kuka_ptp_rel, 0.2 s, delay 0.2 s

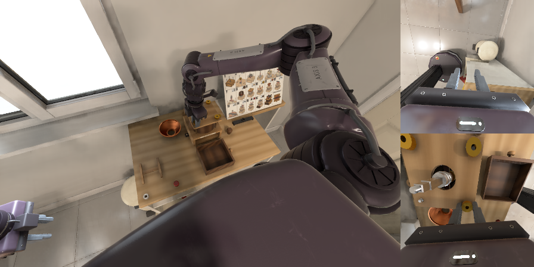R joints 97 49 -112 97 -72 3 48, 491 -254 173, 0 1 -100, -100 2 0, 25. L joints 117 79 -125 124 -80 -1 33, 365 340 212, 1 0 -100, 98 -17 1, 35. Torso joints 873. Base. Head -33 56. Camera 116 -37 721, 47 -30 -83, -54 -84 0

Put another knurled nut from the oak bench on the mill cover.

R: PTP_REL {A1 0.50, A2 -0.17, A3 -0.18, A4 -0.07, A5 -0.25, A6 0.55, A7 22.81}
R: GRIP(12.6)
L: PTP_REL {A1 0.33, A2 0.16, A3 0.23, A4 0.11, A5 -0.47, A6 0.28, A7 -0.01}
SET_torso({t1 -2.7})
